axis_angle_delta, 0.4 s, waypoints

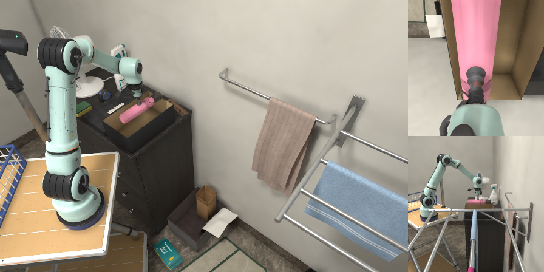R 471 409 200, 0 0 -100, -85 52 0, 0. Camera 673 -676 1068, 7 69 -72, 99 -10 -1

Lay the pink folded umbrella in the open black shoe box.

position: -0.2 0.1 -8.0
